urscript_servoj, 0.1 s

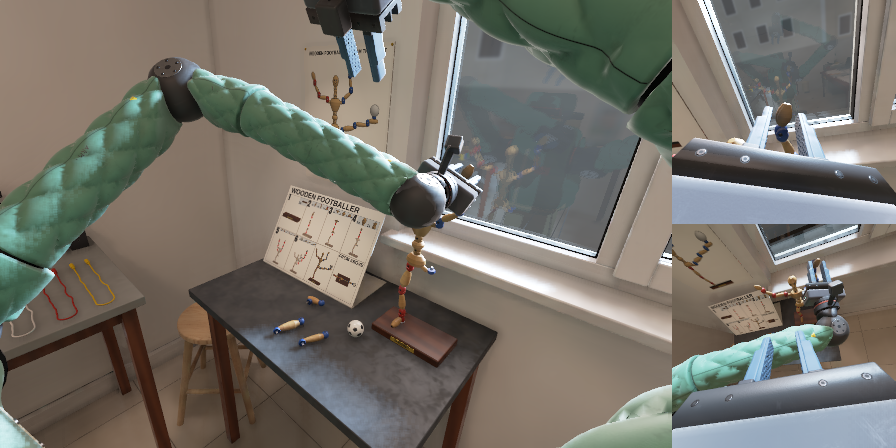R joints 127 37 -71 106 -82 97 -110, 625 -74 647, 61 19 -77, 12 -98 -15, 32. L joints 129 9 -116 99 32 -79 86, 881 -139 459, 100 7 2, 7 -91 -42, 33. Torso joints 471. Camera 216 -413 630, 66 63 -39, 70 -72 2
servoj([2.2239, 0.6492, -1.2425, 1.8501, -1.4381, 1.6951, -1.9154]) # right
rq_move(181) # right
servoj([2.2545, 0.1632, -2.0222, 1.7214, 0.5652, -1.3752, 1.4980]) # left
rq_move(179) # left
set_torso([0.471])

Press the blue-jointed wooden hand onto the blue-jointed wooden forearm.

servoj([2.2250, 0.6497, -1.2416, 1.8508, -1.4373, 1.6959, -1.9148]) # right
servoj([2.2554, 0.1632, -2.0197, 1.7219, 0.5702, -1.3767, 1.4968]) # left
rq_move(171) # left
